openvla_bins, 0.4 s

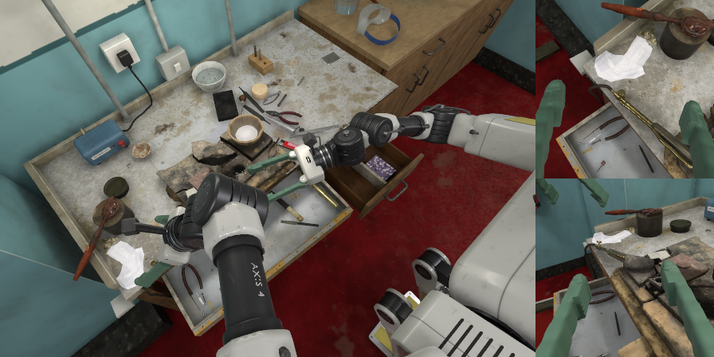R -22 15 775, -92 38 7, -32 -85 41, 78. L -250 156 660, -61 35 71, 11 -85 51, 124. Camera 808, -4 -48 -88

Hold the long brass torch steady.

72 144 142 122 125 149 160 110 137 161 115 127 104 255
